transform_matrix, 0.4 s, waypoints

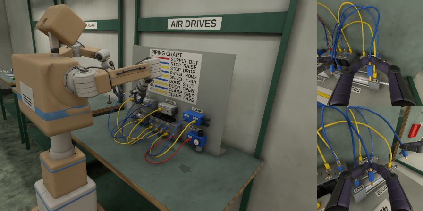R 502 -20 236, 18 56 -81, 1 82 57, 0, tips 0 -9 147, 0 7 148. L 475 133 236, 23 -27 -94, 3 96 -27, 2, tips 0 9 147, 0 -9 148. Base. Camera -341 -999 631, 70 64 -31, 69 -72 6
right matrix: -0.984 0.014 0.178 0.502 0.113 0.818 0.564 -0.020 -0.138 0.575 -0.807 0.236; gripper: 0.000; thumb: 0.000 -0.009 0.147; index: 0.000 0.007 0.148
left matrix: -0.974 0.033 0.226 0.475 -0.031 0.962 -0.272 0.133 -0.226 -0.271 -0.935 0.236; gripper: 0.002; thumb: 0.000 0.009 0.147; index: 0.000 -0.009 0.148
base: 0.000 0.000 0.000

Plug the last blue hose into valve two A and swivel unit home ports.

right matrix: -0.984 0.015 0.178 0.501 0.114 0.818 0.564 -0.021 -0.137 0.575 -0.807 0.236; thumb: 0.000 0.007 0.140; index: 0.000 -0.014 0.136
left matrix: -0.974 0.032 0.226 0.475 -0.032 0.962 -0.272 0.133 -0.226 -0.272 -0.935 0.236; gripper: 0.000; thumb: 0.000 -0.008 0.139; index: 0.000 0.015 0.135
